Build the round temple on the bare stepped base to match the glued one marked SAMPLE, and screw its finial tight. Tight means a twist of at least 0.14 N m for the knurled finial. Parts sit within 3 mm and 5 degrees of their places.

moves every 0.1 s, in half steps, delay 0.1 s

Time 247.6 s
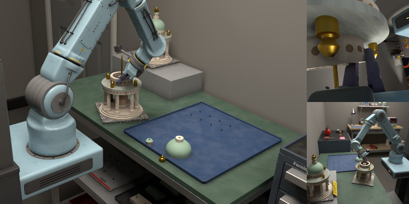C525 R473645608436576505492500400011e472544564

hold
hold
R500500500500500500514
R500500500500500500510
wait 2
R500498500
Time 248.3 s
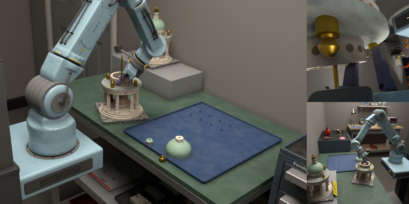C525 R473645608436576505492500400021e472544564

R510486501
R524468502
R550450494
R570444482500500496503
R582470454500500488500
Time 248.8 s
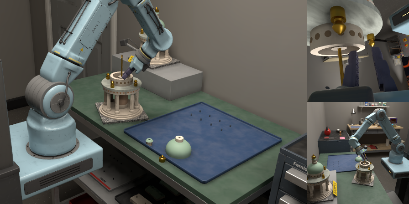C525 R483635607437577505492500400024e472542560

R584506425500500484504
R582530407498500480500
R577538406499500479504
R571542407498500478500
R574546405498500478503
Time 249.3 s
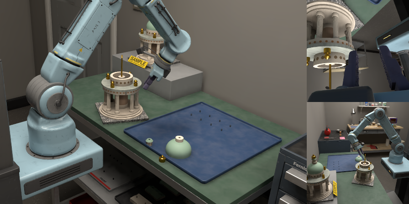C525 R504642583451587504492500400032e477541551

R575544407498500478500
R576540404497500479503
R576542404497500479500
R573546408498500478503
R569548413499500479500
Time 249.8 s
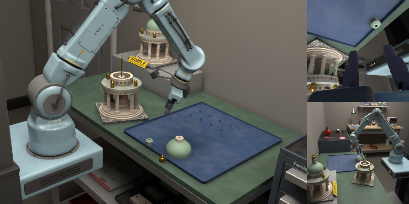C525 R523654557469595503492500400041e486544544

R559544423499500482500
R537540453497500488500
R519538477
R506524494501500497500
R502508499501500497500
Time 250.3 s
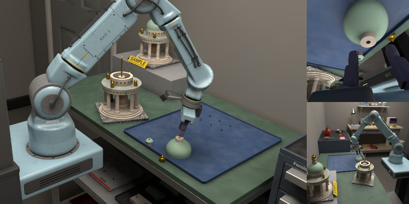C525 R532664545478598502492500400041e493549540

R498500501
hold
hold
hold
R499512498
R497524495
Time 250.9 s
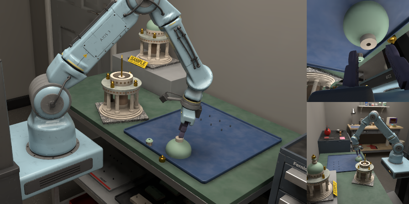C525 R532664546479598502492500400041e494550541

R497528495
R499526498500500500492
R499514498
R498504497
R498500497
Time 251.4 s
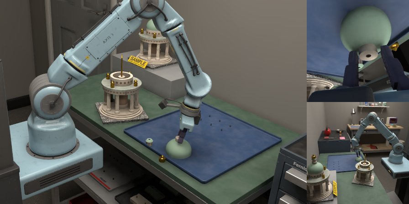C525 R531670545479598502492500400033e496552541

hold
R500500500500500500467
hold
hold
hold
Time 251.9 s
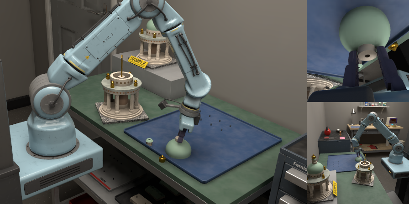C525 R531670544479598502492500400028e496552541

hold
R500500500
hold
hold
R498476501
R492450507
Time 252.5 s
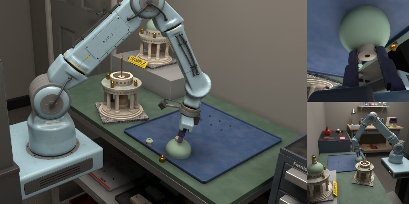C525 R531668544478598502492500400028e495551540

R477426528
R460416551
R447414571
R440418579
R440424584
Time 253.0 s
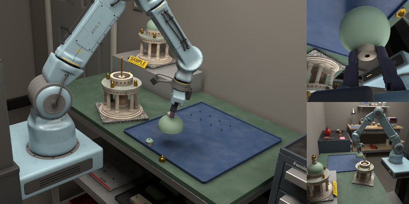C525 R520647559479598502492500400028e477538544

R440422584
R438422583
R435420582
R437420581
R439418585
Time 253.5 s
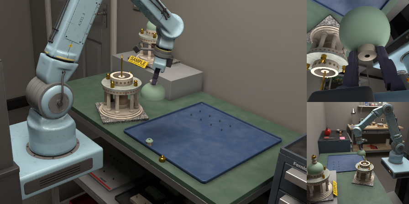C525 R502624584479598502492500400028e458530544

R440420584
R438418583
R435418578
R435420575
R438420580
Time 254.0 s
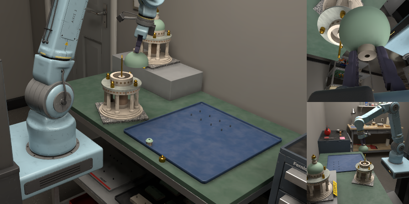C525 R487604604479598502492500400028e448527545

R444434579
R451480566
R459526549
R477546528
R490544511
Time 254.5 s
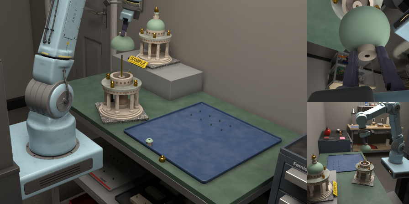C525 R476601620479598502492500400028e446529551

R497526499
hold
R502500499
hold
hold
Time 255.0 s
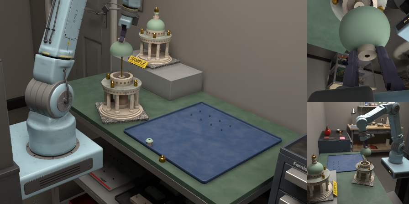C525 R475605620479598502492500400028e447529552

hold
R503502501
R505504501
hold
R500500500
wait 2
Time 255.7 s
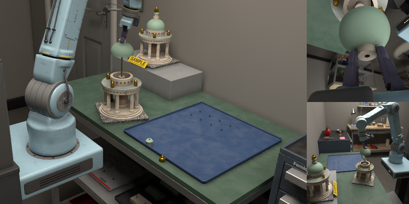C525 R476606620479598502492500400028e447530553

hold
R500502500
R500506500
R500510500
R500510500
R501508502
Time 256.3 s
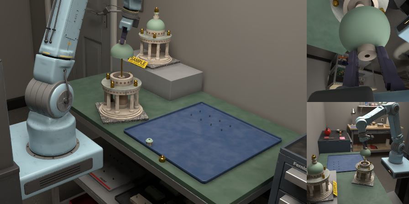C525 R476607620479598502492500400028e448530553

R501508502
R503508501
R502508499
R501508497
R499510498
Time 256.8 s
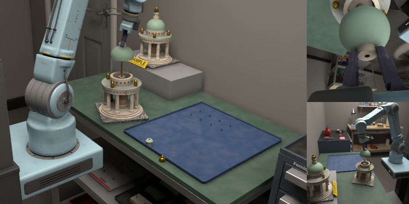C525 R476610620479598502492500400028e448530554

hold
R500498500
hold
hold
hold
hold
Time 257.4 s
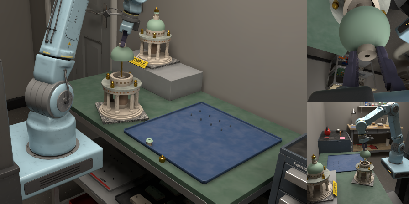C525 R476610620479598502492500400028e448530554

hold
hold
R499496498
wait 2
R500502500
R501504502
R500506500
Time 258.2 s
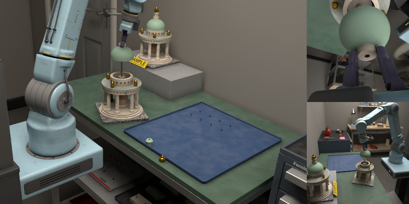C525 R476610620479598502492500400028e448530554

R500508500
R500498500
hold
R500494500
hold
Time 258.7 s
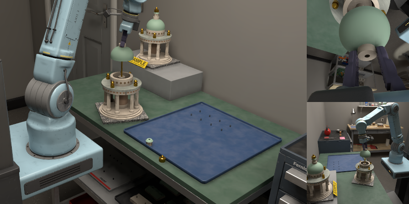C525 R476610620479598502492500400028e448530554

hold
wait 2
R500496500
hold
hold
R500500500501500502500
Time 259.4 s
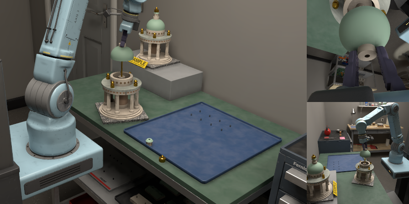C525 R476610620479598502492500400028e448530554

R500502500
R500504500
R500506500
R500506500
R500504500
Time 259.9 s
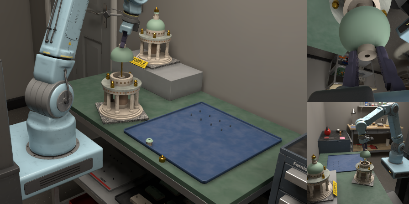C525 R476611621478598502492501400028e448531554

hold
hold
R499518498
R497540499
R501556502
